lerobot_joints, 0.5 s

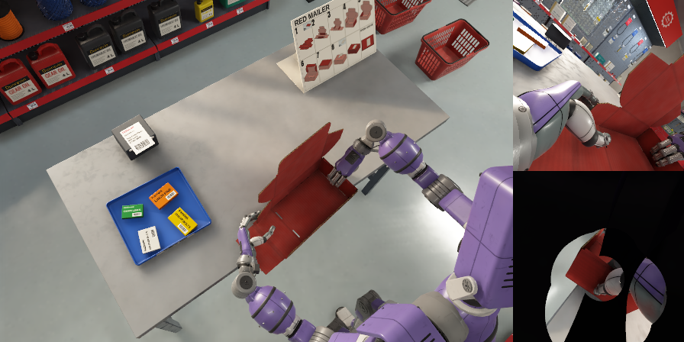R joints 60 26 -24 72 81 -96 -78, 499 -141 31, -2 14 -99, -15 98 14, 4, tips 14 50 124, 21 69 125, 5 68 125, -12 69 120. L joints 27 14 16 83 89 -62 3, 523 185 49, 15 -97 -18, -99 -15 0, 52, tips 15 -14 124, 22 -81 126, 4 -81 125, -12 -81 122. Torso joints 480. Base. Camera 266 486 1235, 32 -29 -90, -58 -81 6
{"right_j1.pos": 60.0, "right_j2.pos": 25.7, "right_j3.pos": -24.4, "right_j4.pos": 72.5, "right_j5.pos": 80.7, "right_j6.pos": -96.1, "right_j7.pos": -77.7, "right_grip.pos": 4, "right_thumb_x.pos": 13.8, "right_thumb_y.pos": 50.1, "right_thumb_z.pos": 123.7, "right_index_x.pos": 21.2, "right_index_y.pos": 69.2, "right_index_z.pos": 125.4, "right_middle_x.pos": 4.8, "right_middle_y.pos": 68.3, "right_middle_z.pos": 124.9, "right_ring_x.pos": -12.1, "right_ring_y.pos": 68.7, "right_ring_z.pos": 120.2, "left_j1.pos": 27.4, "left_j2.pos": 13.5, "left_j3.pos": 15.6, "left_j4.pos": 83.3, "left_j5.pos": 89.1, "left_j6.pos": -62.0, "left_j7.pos": 3.1, "left_grip.pos": 54, "left_thumb_x.pos": 15.3, "left_thumb_y.pos": -13.8, "left_thumb_z.pos": 124.2, "left_index_x.pos": 21.6, "left_index_y.pos": -80.7, "left_index_z.pos": 125.6, "left_middle_x.pos": 3.9, "left_middle_y.pos": -80.5, "left_middle_z.pos": 125.2, "left_ring_x.pos": -12.4, "left_ring_y.pos": -80.8, "left_ring_z.pos": 121.9, "t1.pos": 480.1, "forward.pos": 0.0, "left.pos": 0.0, "turn_left.pos": 0.0}

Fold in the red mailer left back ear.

{"right_j1.pos": 60.0, "right_j2.pos": 25.6, "right_j3.pos": -24.4, "right_j4.pos": 72.4, "right_j5.pos": 80.7, "right_j6.pos": -96.1, "right_j7.pos": -77.7, "right_grip.pos": 0, "right_thumb_x.pos": 15.5, "right_thumb_y.pos": 76.1, "right_thumb_z.pos": 110.6, "right_index_x.pos": 20.9, "right_index_y.pos": 60.6, "right_index_z.pos": 123.5, "right_middle_x.pos": 5.0, "right_middle_y.pos": 55.3, "right_middle_z.pos": 119.7, "right_ring_x.pos": -11.5, "right_ring_y.pos": 63.3, "right_ring_z.pos": 118.3, "left_j1.pos": 25.7, "left_j2.pos": 13.6, "left_j3.pos": 16.2, "left_j4.pos": 85.3, "left_j5.pos": 89.5, "left_j6.pos": -62.3, "left_j7.pos": 3.5, "left_grip.pos": 53, "left_thumb_x.pos": 15.4, "left_thumb_y.pos": -13.6, "left_thumb_z.pos": 124.2, "left_index_x.pos": 20.7, "left_index_y.pos": -78.7, "left_index_z.pos": 125.2, "left_middle_x.pos": 3.8, "left_middle_y.pos": -80.0, "left_middle_z.pos": 125.1, "left_ring_x.pos": -12.4, "left_ring_y.pos": -80.6, "left_ring_z.pos": 121.9, "t1.pos": 480.1, "forward.pos": -0.2, "left.pos": -0.1, "turn_left.pos": 0.0}
